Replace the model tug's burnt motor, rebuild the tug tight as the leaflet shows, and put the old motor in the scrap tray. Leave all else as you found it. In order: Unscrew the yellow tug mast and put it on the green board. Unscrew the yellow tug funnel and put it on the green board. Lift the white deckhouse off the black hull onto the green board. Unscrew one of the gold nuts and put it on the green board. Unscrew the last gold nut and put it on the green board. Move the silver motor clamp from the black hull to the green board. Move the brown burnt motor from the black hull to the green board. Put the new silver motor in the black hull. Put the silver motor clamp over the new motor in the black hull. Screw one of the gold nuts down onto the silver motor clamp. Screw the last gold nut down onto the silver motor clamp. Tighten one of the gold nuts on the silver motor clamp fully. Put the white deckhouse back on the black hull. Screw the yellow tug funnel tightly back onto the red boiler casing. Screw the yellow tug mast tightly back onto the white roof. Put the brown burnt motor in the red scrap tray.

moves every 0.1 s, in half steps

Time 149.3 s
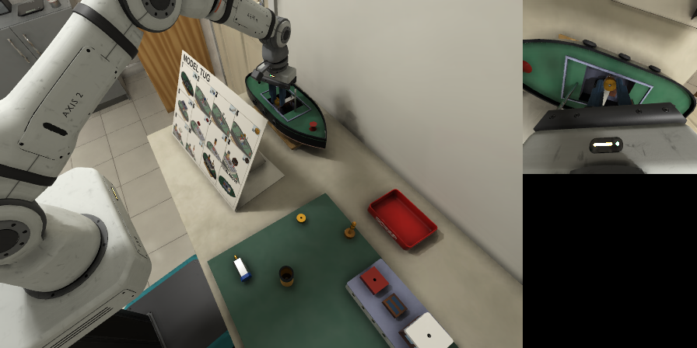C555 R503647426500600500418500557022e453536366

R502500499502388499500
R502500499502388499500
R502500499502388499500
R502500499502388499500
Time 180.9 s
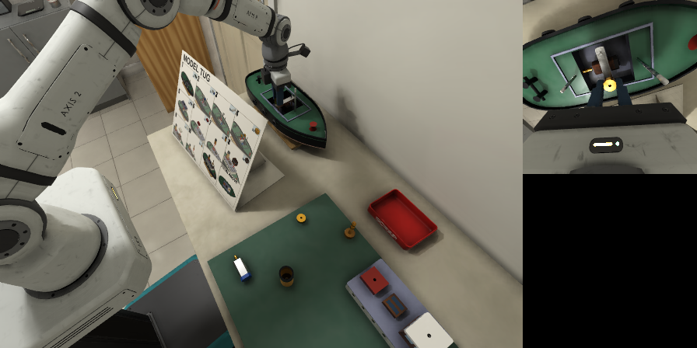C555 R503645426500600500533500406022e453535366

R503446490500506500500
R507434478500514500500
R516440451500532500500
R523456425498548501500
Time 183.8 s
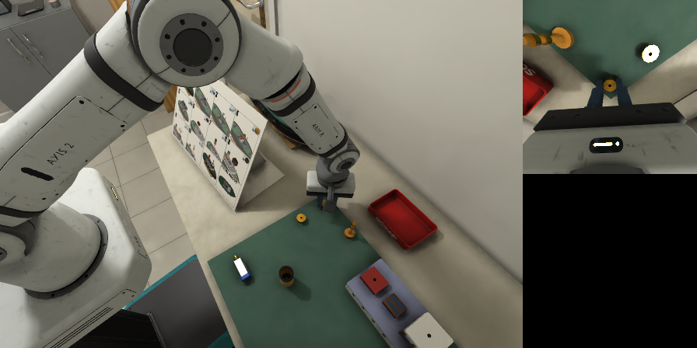C555 R531666338500600500401500513022e480531323

hold
hold
R500500500500500500518
hold
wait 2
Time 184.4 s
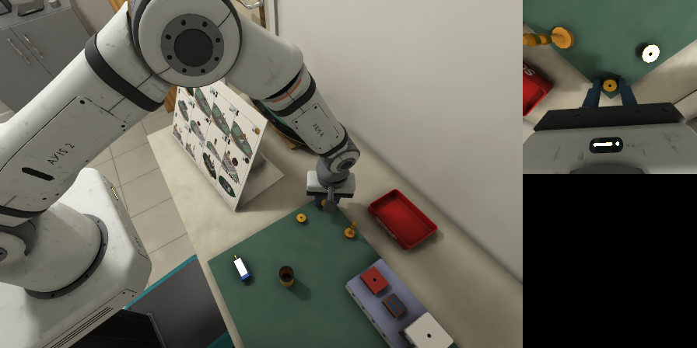C555 R531666338500600500401500513038e480531323

hold
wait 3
R500486500
R498470501
R498440505
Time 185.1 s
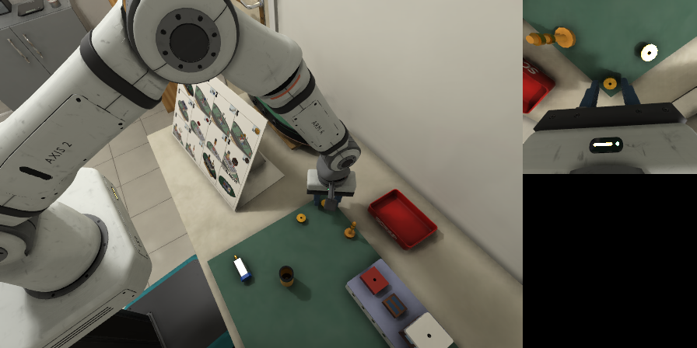C555 R531664339500600500401500513040e479529322

R494416513501504502500
R491406533500510500500
R485410557500516500490
R481422578500522500500
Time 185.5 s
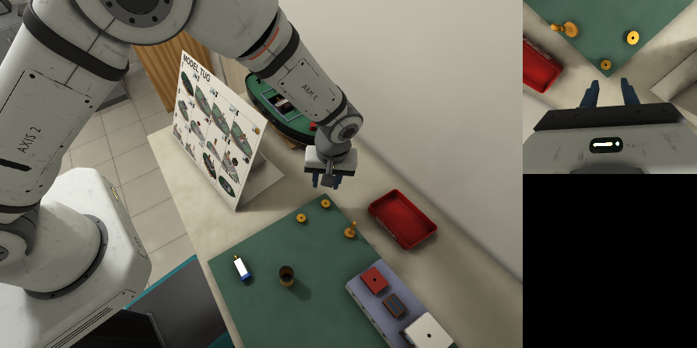C555 R529646345501600500402500520040e471517324

R476434588500526500500
R474446595498528501500
R474452600498528501500
R473458602500530500500
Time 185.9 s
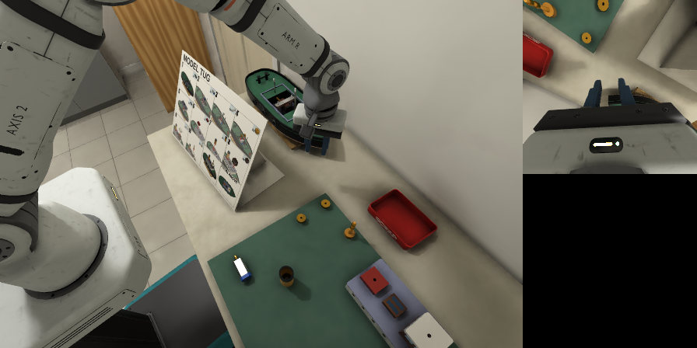C555 R525634364501600499408501538030e463512332

R473462602500530500500
R474464604500530500500
R474466604500530500500
R474466604500530500500
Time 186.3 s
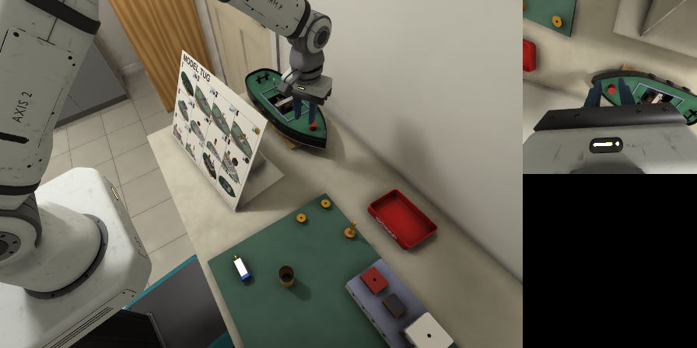C555 R520627383501600499417501555030e458513342

R474468604500530500500
R472472607502530499500
R472476607502532499500
R472486607500532500500
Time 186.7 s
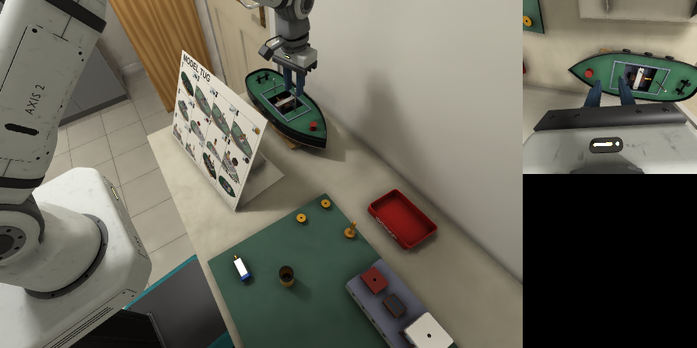C555 R514620408501600499433502574030e454518352

R474500606500530500500
R477526592500526500500
R482550569500520500500
R489572538502512499500
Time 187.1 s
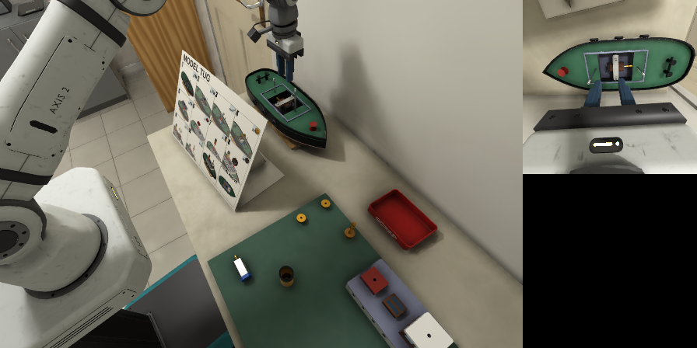C555 R509625427500600498448502585030e453530363

R496584517502504499500
R499572503
R500548500
R500522500
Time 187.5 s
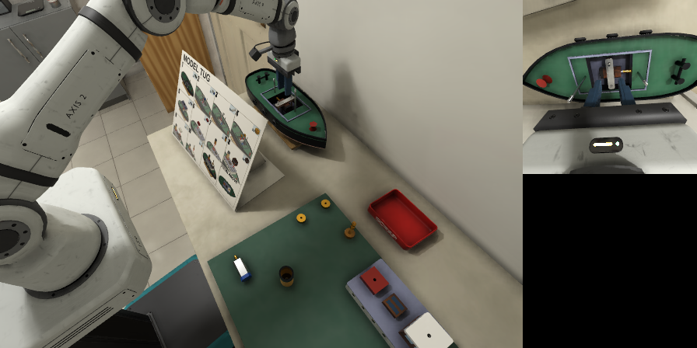C555 R509639429501600498450502586030e454538367

hold
hold
hold
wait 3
R500512500
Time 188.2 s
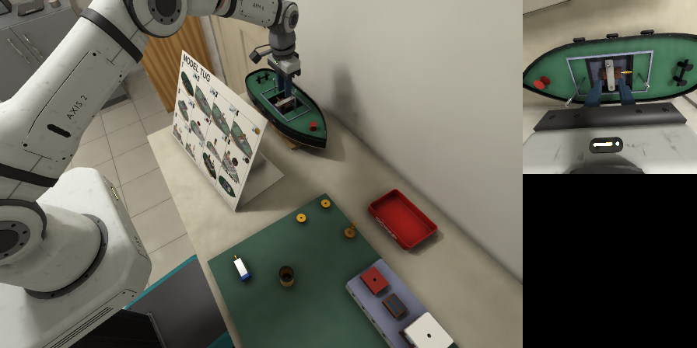C555 R509640429501600498450502586030e454539367

R501526502
R501540502
R500544500
R499536498
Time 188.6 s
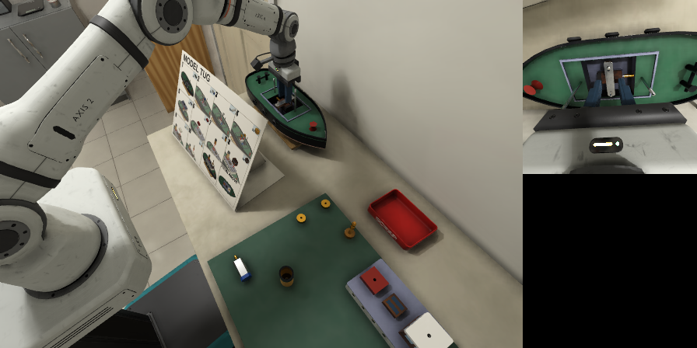C555 R509646429501600498450502586030e455543368

R500524500
R500510500
hold
hold
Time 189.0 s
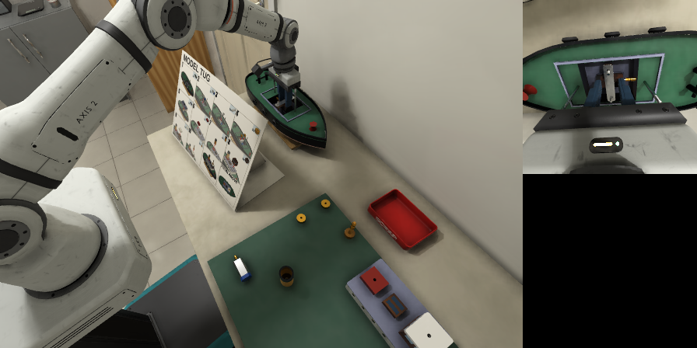C555 R509650429501600498450502586030e456545368

R500500500500500500479
hold
hold
hold
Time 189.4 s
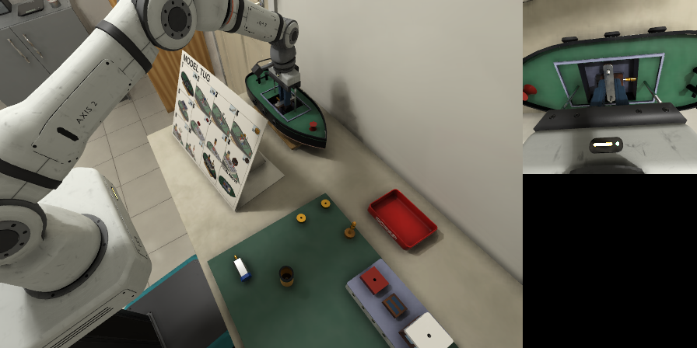C555 R509650429501600498450502586015e456545368

hold
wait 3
R500482500
R500462500
R499430498
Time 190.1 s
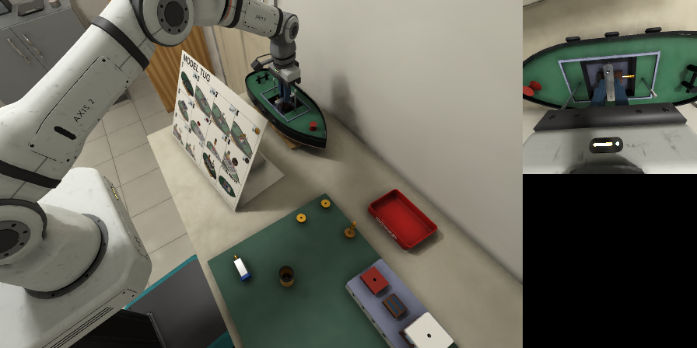C555 R509647429501600499450502586015e455543368

R499406498
R501388497
R503388490
R510404470
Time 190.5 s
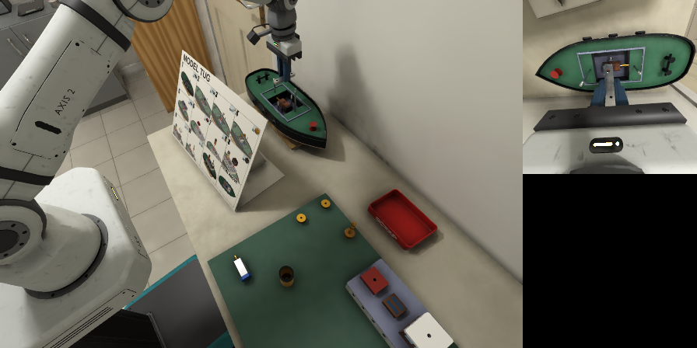C555 R510624428501600499450502586015e453531364

R520428445
R531458419
R537482402
R540504393
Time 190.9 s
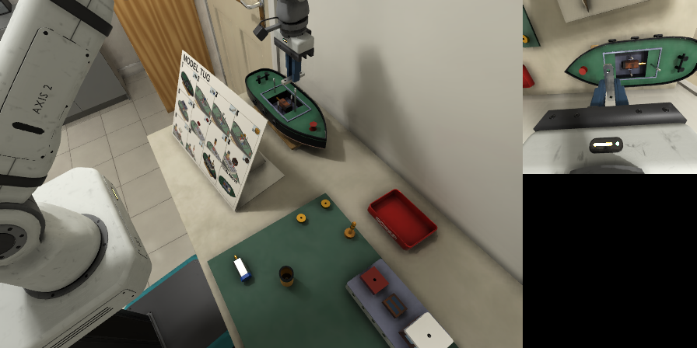C555 R515616414501600499450501586015e453520354

R539516389
R534522388500500500500
R530522388
R521524387
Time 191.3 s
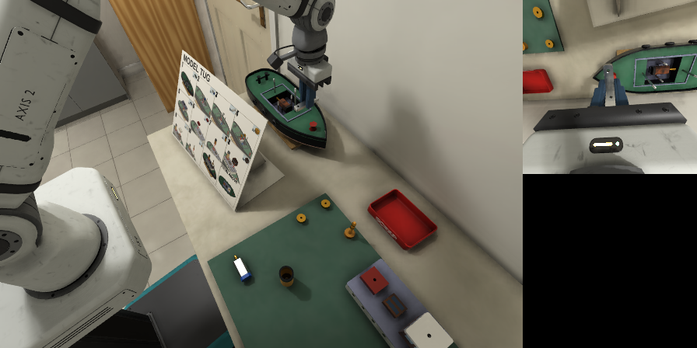C555 R522620391500600499450501586015e457514343

R512526386500500500500
R499526387
R489524387
R476526387
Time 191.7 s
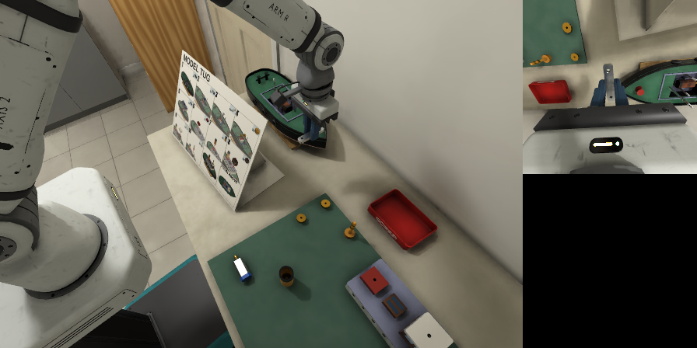C555 R522626364501600500450501586015e459508332

R467526391
R456526395
R446524399501500502500
R437524402
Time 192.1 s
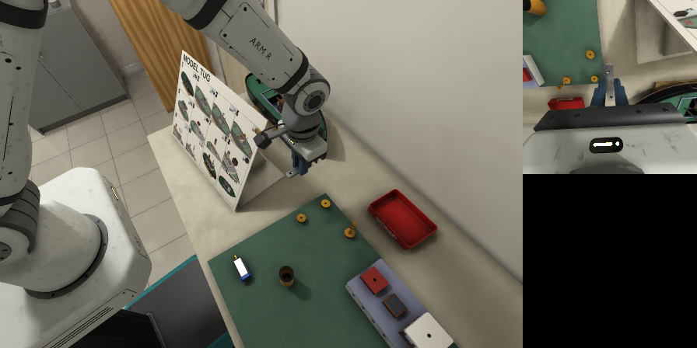C555 R513631345500600500450500586015e457501322

R432526406
R431534411
R436546415
R445562423
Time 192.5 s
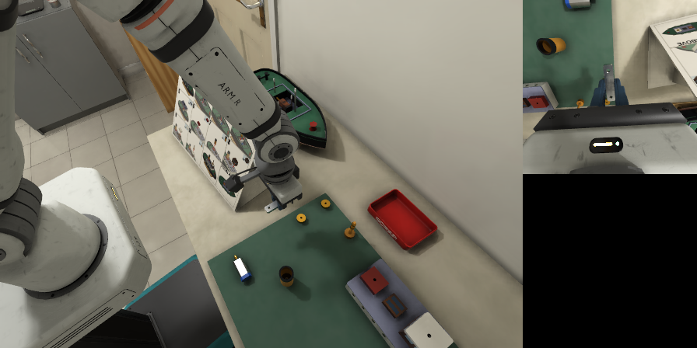C555 R498640325500600500450500586015e455498314

R451578433
R466594455
R483604477
R495592491
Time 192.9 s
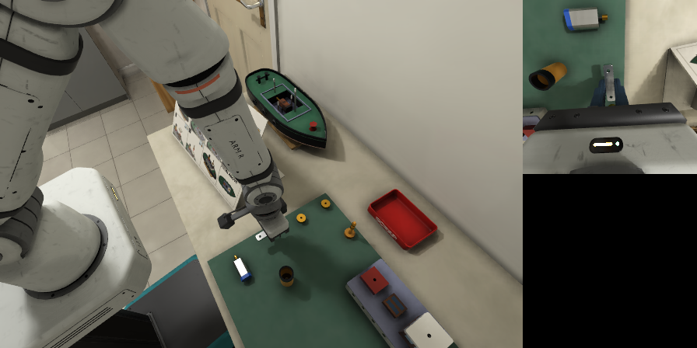C555 R492659317499600500449500586015e467508312

R499570498
R500544500
R498526501
R500512500
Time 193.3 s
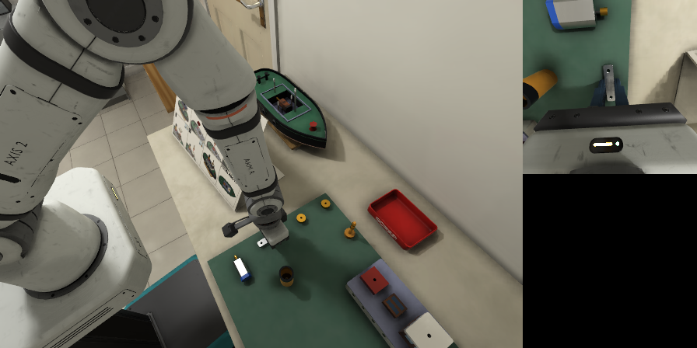C555 R492667316500600500449500586015e474517313

hold
hold
R500500500
hold
hold
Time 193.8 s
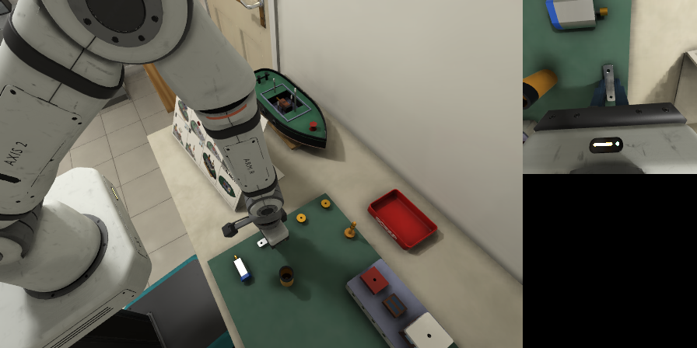C555 R492667316500600500449500586015e474517313

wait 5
R500500500500500500515
hold
hold
hold
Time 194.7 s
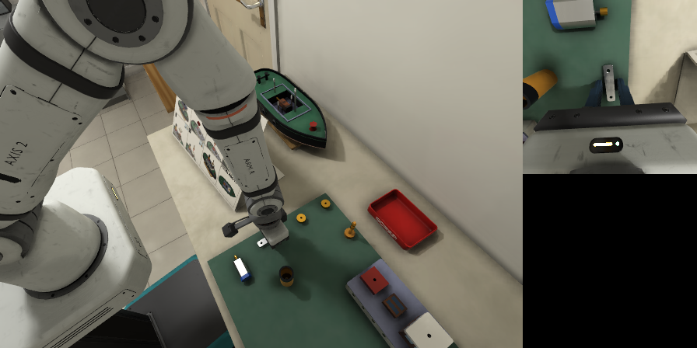C555 R492667316500600500449500586027e474517313

hold
hold
R500486500
R500470500
R500440500
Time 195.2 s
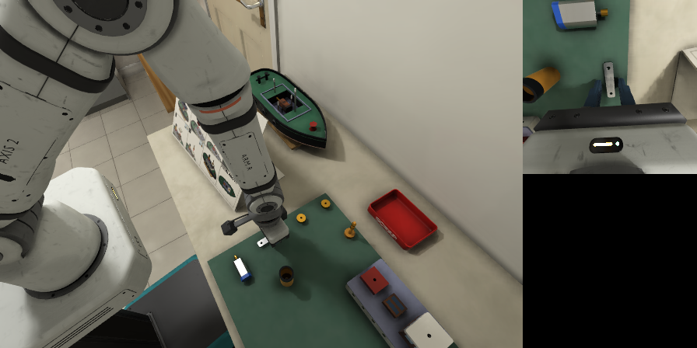C555 R492663317500600500450500586030e472515313

R497416499
R500396500
R500390500
R501390504500502500500
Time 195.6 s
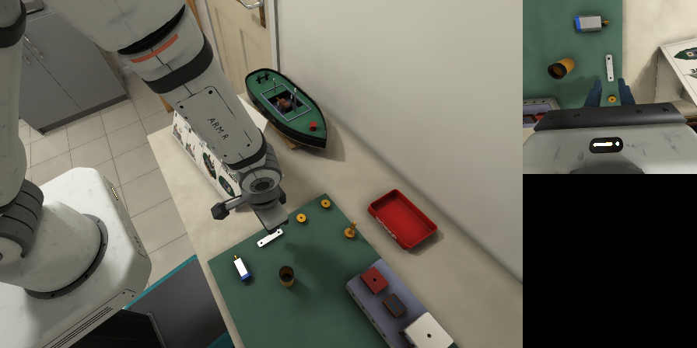C555 R492642317500600500450500586030e458499309

R507392512500506500500
R524406534500514500500
R539424556501522502508
R552448574501530502500
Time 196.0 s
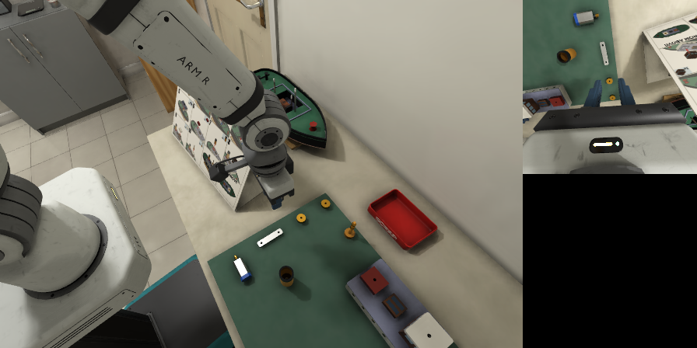C555 R497624325500600500460500592030e445490309

R561468586501536502500
R563486592500538500500
R564496593500538500500
R560500595500538500500
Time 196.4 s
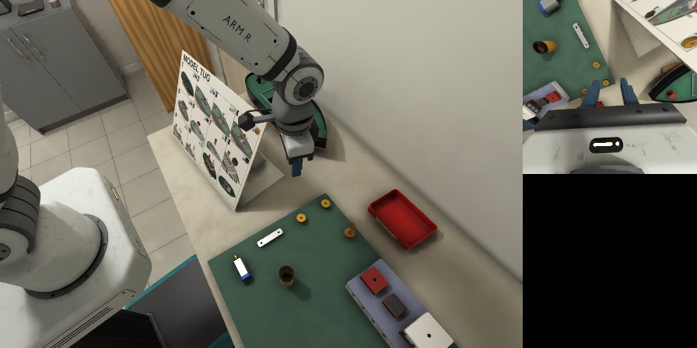C555 R511621343500600500486500599038e449494317

R554502597500540500500
R548502602502542499500
R540504605502542499500
R528502607502542499500
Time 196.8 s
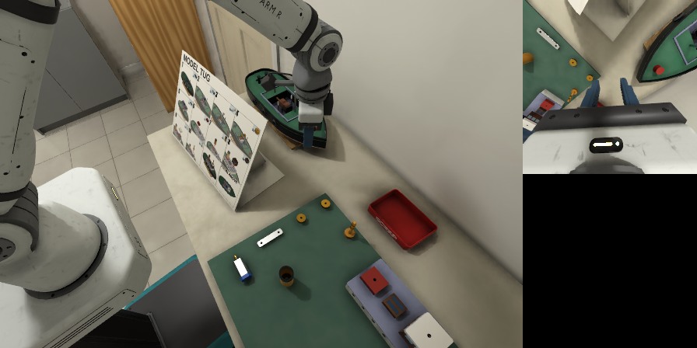C555 R520622364499600500516500599038e456503328

R519502611500542500500
R507502613500542500500
R498504612499542498500
R488502609501542497500
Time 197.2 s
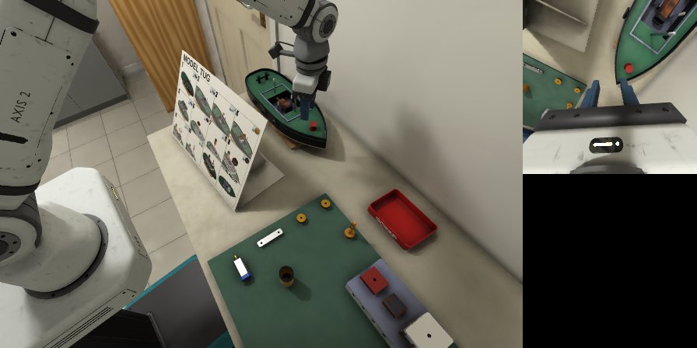C555 R521622387500600499545501589038e458512340

R480500610502542499500
R471502608502540499500
R466504607500538500500
R461506605500538500500
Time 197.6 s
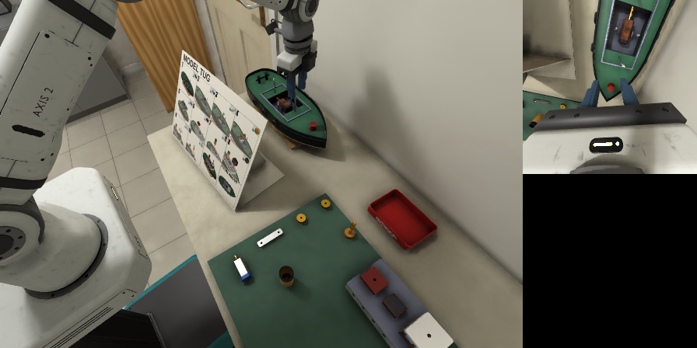C555 R516623410500600500568500573038e456520352

R460512603502538499500
R461528599502536499500
R466546590500532500500
R474566568500524500500
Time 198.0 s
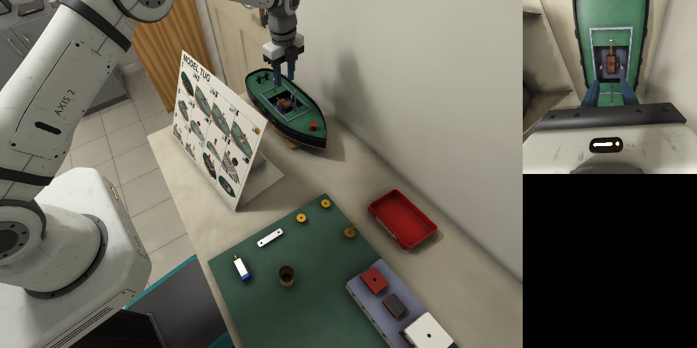C555 R508630430500600499584500554038e453531364

R483574541502516499500
R494562517
R498544505
R500522500
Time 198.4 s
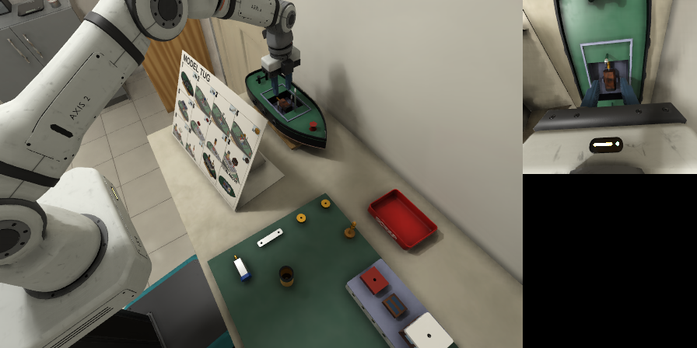C555 R507642433500600500587500550038e454541368

hold
R500498500
hold
hold
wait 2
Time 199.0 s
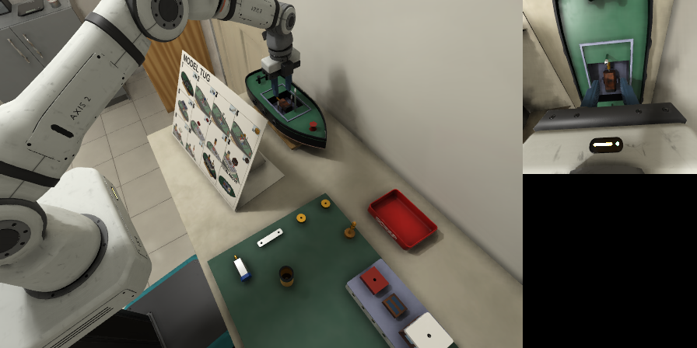C555 R507642433500600500586500550038e454541368

R500514500
R498530501
R498548501
R500554500
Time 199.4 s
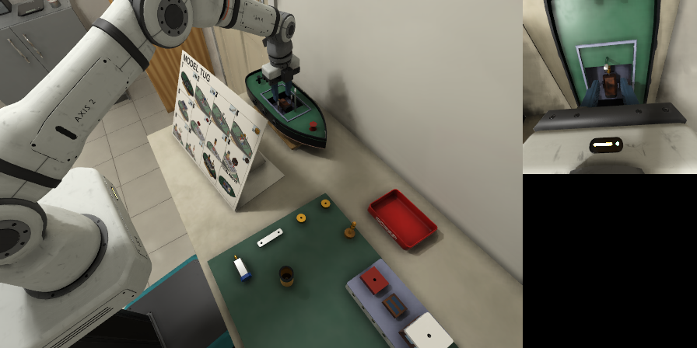C555 R507649433500600500586500550038e454545369

R500544500
R500528500
R500512500
hold
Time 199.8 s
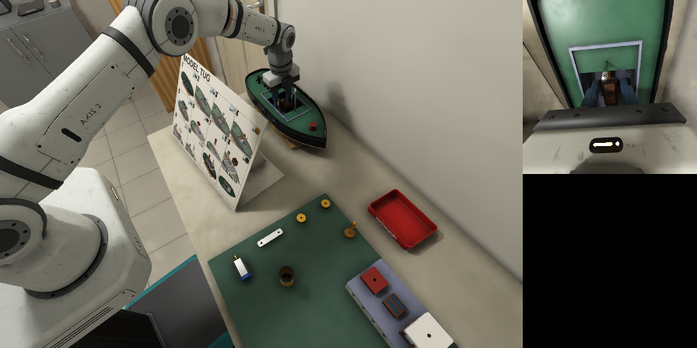C555 R507654433500600500586500550038e455549370

hold
R500500500500500500482
hold
hold
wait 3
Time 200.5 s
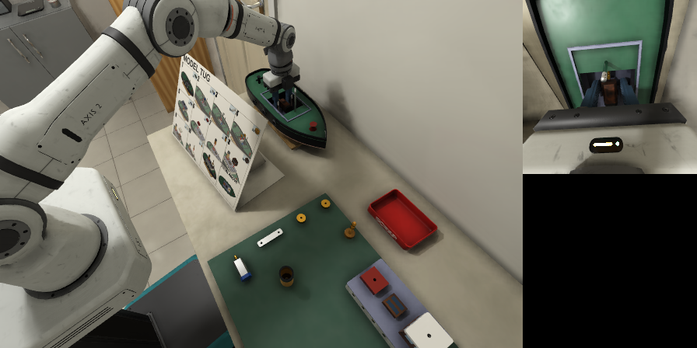C555 R507655433500600500586500550038e455550371

hold
hold
R500498500
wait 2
R500498500500500500490
hold
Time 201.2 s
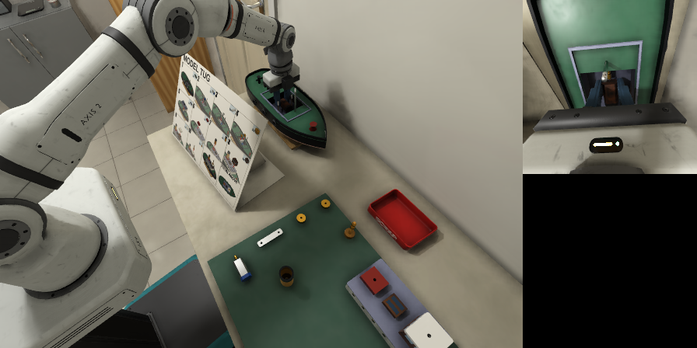C555 R507655433500600500586500550026e455549370

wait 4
R500484500
R500464500
R499434498
R499410498
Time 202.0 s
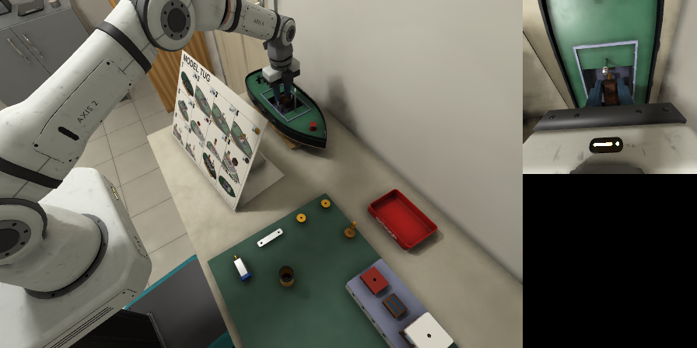C555 R507648433500600500586500550026e454545369

R499392498
R502390493
R508404476
R514426454
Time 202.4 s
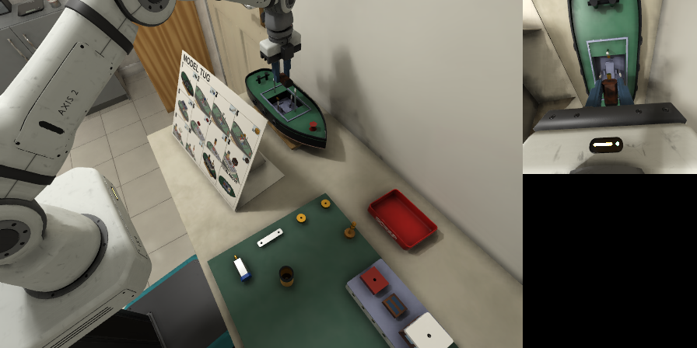C555 R508627431500600500586499550026e452532365

R525456426
R534482405
R537506396
R536518394
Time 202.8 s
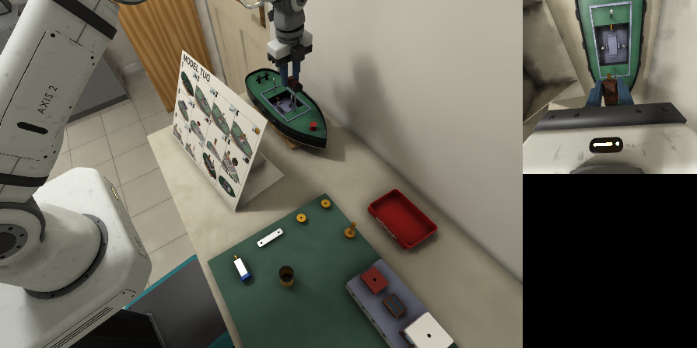C555 R514622414500600501586500550026e454521355

R535526395
R532528394
R529530392
R525530392
